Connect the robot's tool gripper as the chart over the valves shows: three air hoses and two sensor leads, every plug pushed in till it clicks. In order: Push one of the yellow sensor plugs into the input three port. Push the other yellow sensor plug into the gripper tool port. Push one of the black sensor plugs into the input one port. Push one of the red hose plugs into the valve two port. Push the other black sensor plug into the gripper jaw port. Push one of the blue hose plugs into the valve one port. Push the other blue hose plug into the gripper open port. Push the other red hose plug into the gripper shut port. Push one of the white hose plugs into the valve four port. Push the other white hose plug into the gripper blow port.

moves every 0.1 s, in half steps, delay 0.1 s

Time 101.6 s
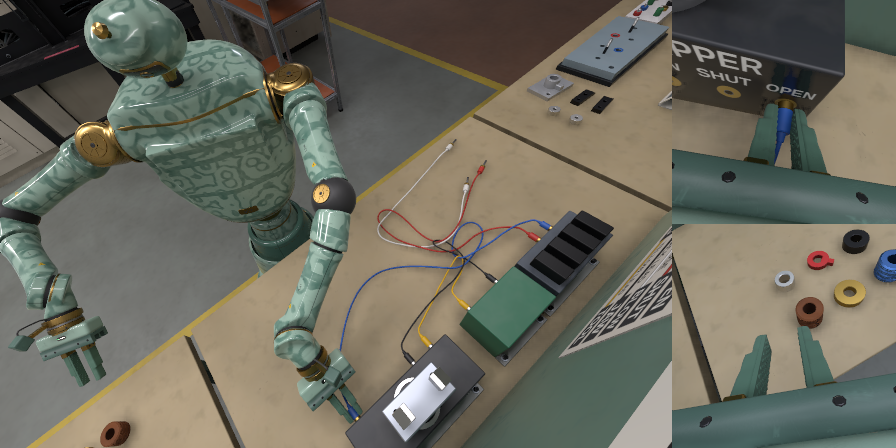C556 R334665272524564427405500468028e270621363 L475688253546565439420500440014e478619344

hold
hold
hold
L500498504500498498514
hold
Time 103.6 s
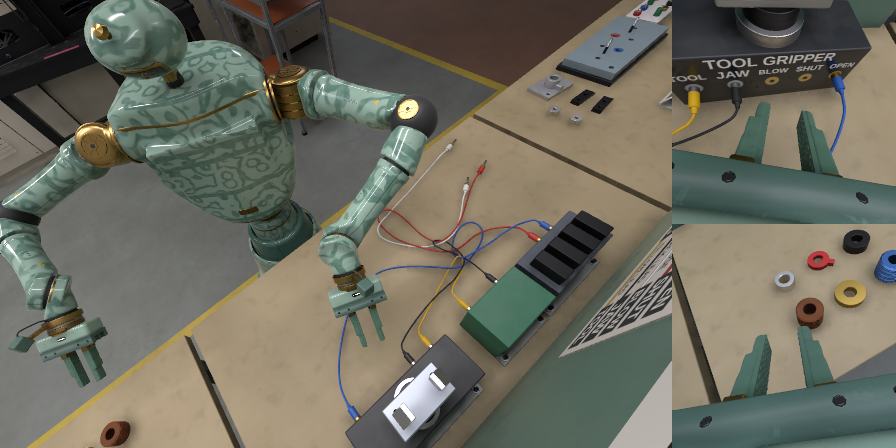C556 R334665272524564427405500468028e270621363 L490669287520564426403501475028e521600372

L557478567500524500500e553506619
L549484560500520500500e537508606
L540484548500516502500e524508589
L530486537500512502500e515512571
L517494521500508500500
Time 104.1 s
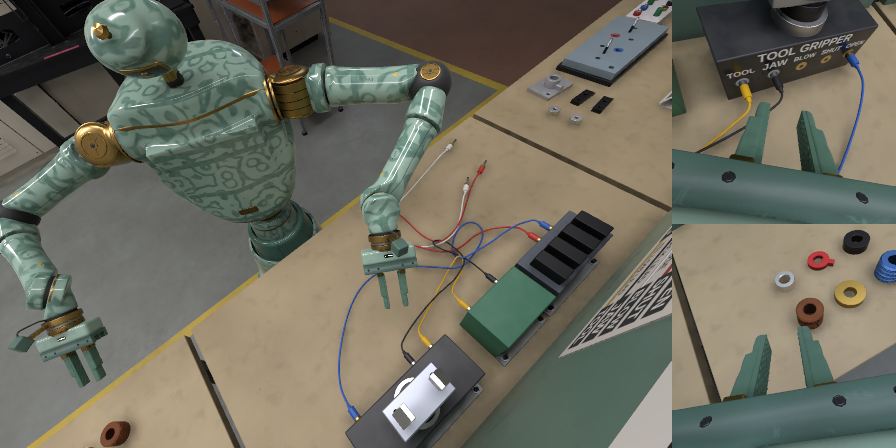C556 R334665272524564427405500468028e270621363 L504664303505564424400500493028e534602402

hold
hold
L500498500
hold
hold
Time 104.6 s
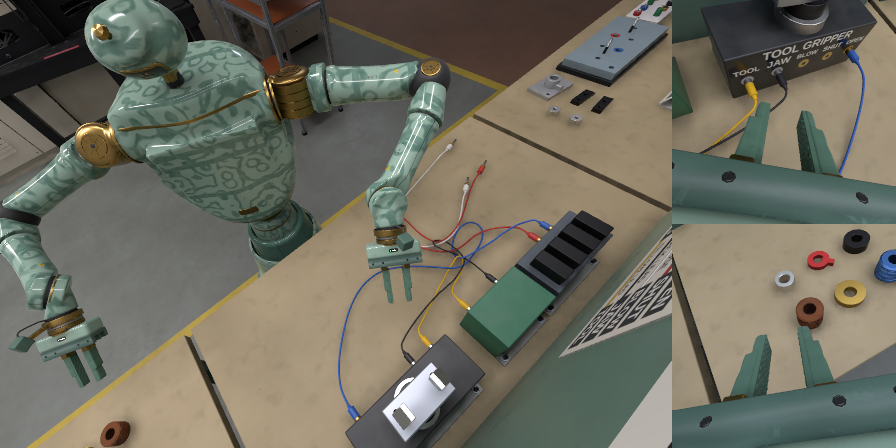C556 R334665272524564427405500468028e270621363 L505664304503564423400500496028e535603407

B500504505
B499511513
L504502502 B498519523
B497527533
B496533542
